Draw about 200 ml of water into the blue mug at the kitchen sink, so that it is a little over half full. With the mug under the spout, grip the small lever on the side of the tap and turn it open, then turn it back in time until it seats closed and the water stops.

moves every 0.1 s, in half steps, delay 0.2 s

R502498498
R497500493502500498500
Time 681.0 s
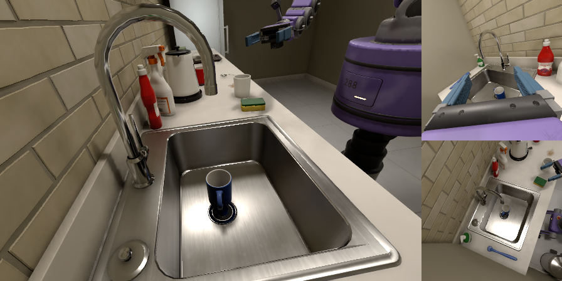C533 R537518415434507425426511566094e609473492

R486506484507500497500
R470518469511500492500
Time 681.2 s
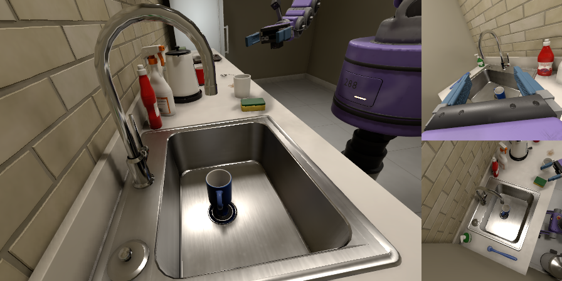C533 R537519415434507425426511566094e609473492

R452532455518500485500
R440540443523502481500e430480439
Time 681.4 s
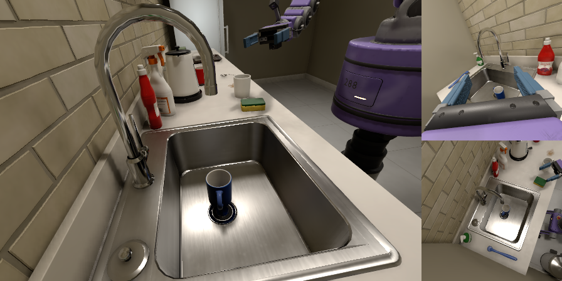C533 R535520413435511425426510566094e607472491

R435546436527502480500
R437550434530502478500
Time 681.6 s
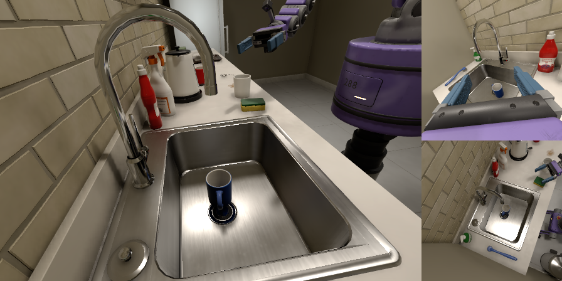C533 R526525406436523426426510567094e597470483

R441552435530502476500
R447548436530504478500
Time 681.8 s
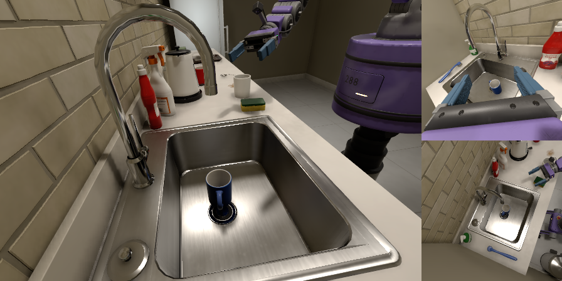C533 R521529401438532428427509567094e592468479

R451552438531504478500
R461552436531502478500
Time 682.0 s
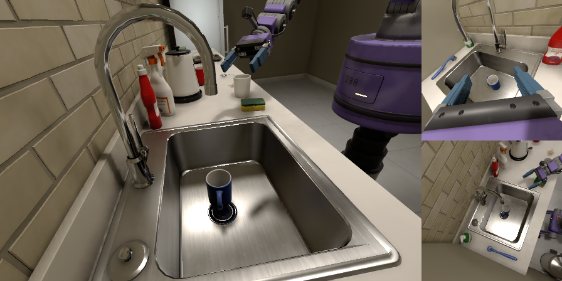C533 R514535394442544432427508568094e583466469

R469552439531504478500
R483552439530504478500
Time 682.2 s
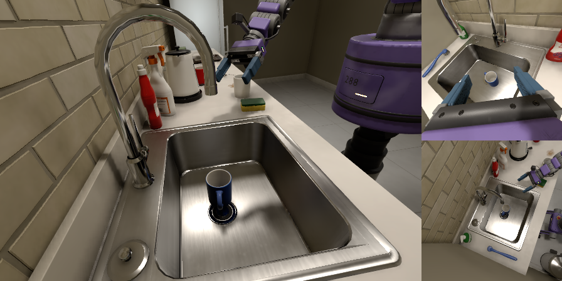C533 R509541387446556438428507569094e575463458

R496554443529504480500
R504556446527502482500
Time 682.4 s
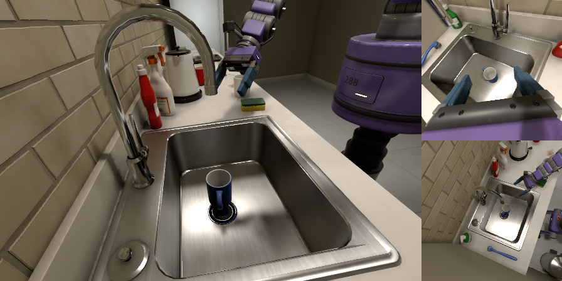C533 R506547380451567444429506570094e567460444

R507560453525502483500e457492354
R502564460522502485500e464510357
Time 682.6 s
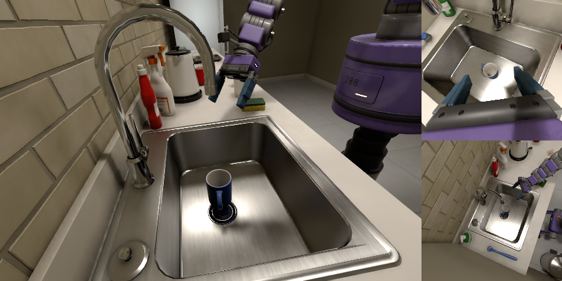C533 R505555372457577453430504571094e558457424

R498572461520502487500
R493582463518502488500
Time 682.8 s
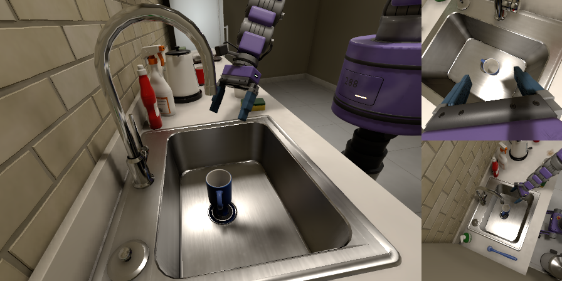C533 R505561369461582458430503571094e556457416

R492590471514500488500e469572410
R485588480511500492500
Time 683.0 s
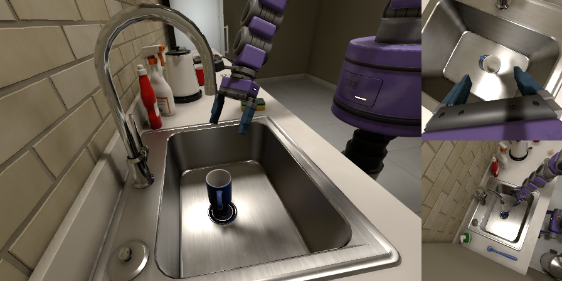C533 R505569364465586464430501572094e552459402

R484580487509502495500
R486572488507500497500
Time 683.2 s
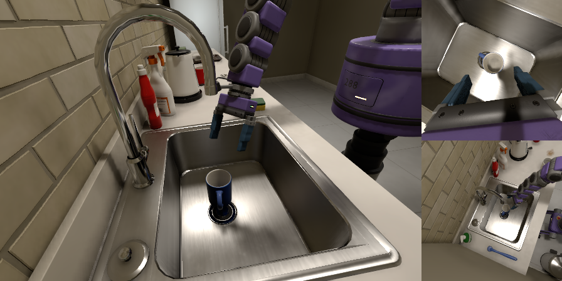C533 R503582360470590470430501572094e547471388

R491550491504500499500
R495530495
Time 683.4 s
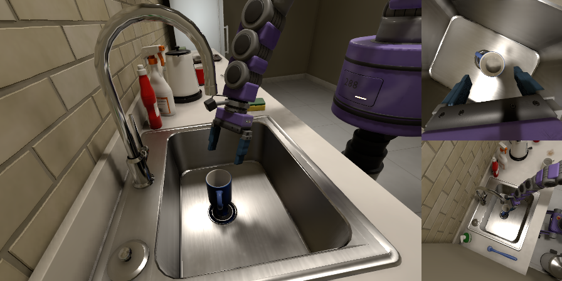C533 R501590358472592472430500572094e546479384

R498512500500500500500
hold
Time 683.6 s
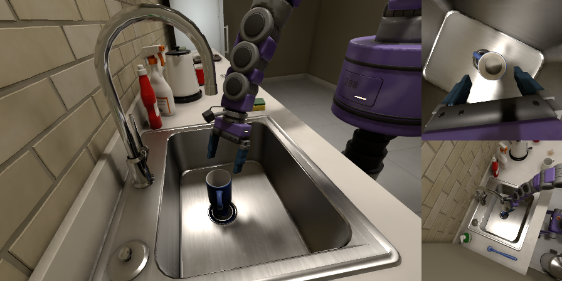C533 R500594357472592473430500572094e545482383

hold
hold
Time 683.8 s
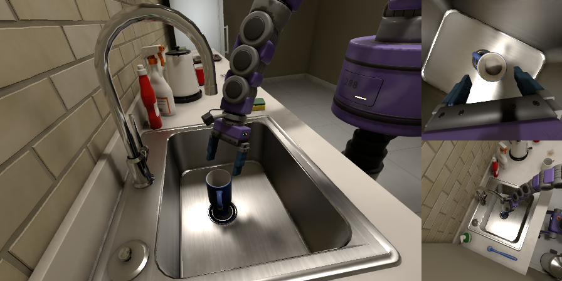C533 R500594357472592473430500572094e545483383

hold
hold
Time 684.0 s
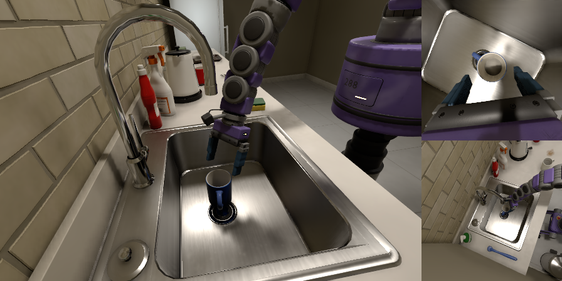C533 R500594357472592473430500572094e545483383

R505498505
R505496507
hold
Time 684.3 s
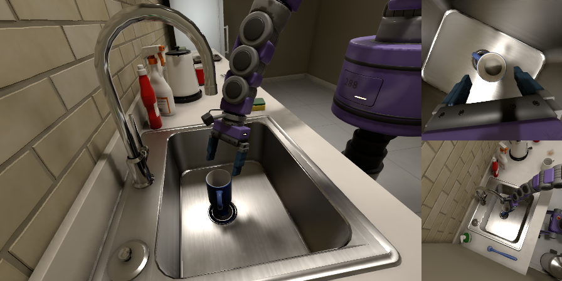C533 R500594357472592473430500572094e545483383

hold
R502508498
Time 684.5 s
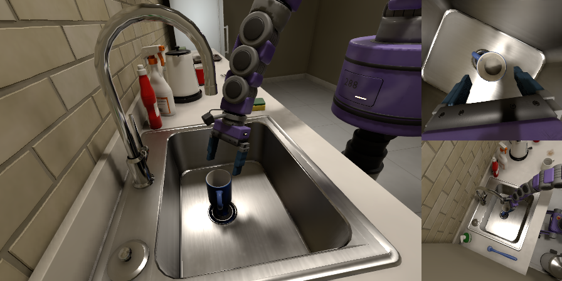C533 R500594358472592473430500572094e545483384

R499522496
R491536491
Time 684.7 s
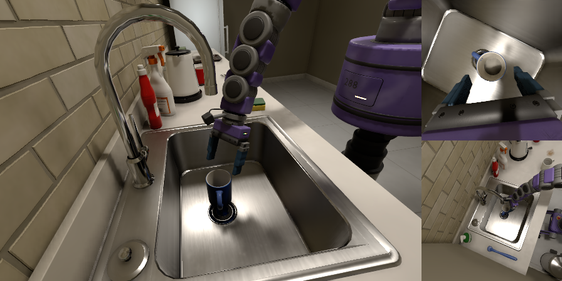C533 R500594358472592473430500571094e545483384

R486546486
R484548484
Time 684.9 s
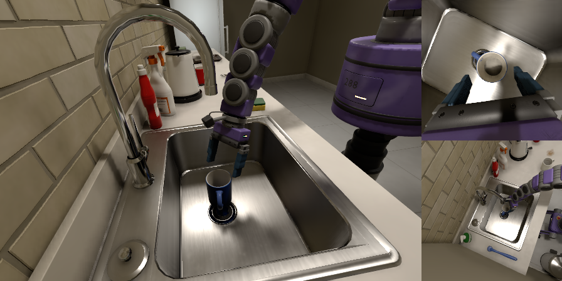C533 R500597357473592473430500571094e544486383

R488548486
R486542488
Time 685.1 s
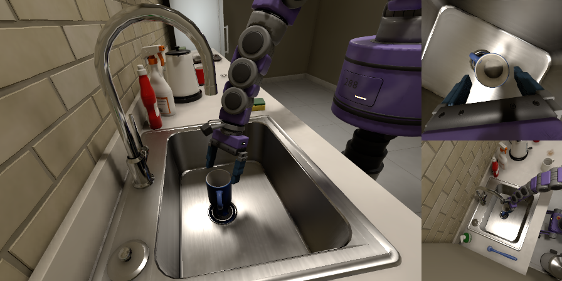C533 R498602355473592473430500571094e543491383

R485536490
R493526493
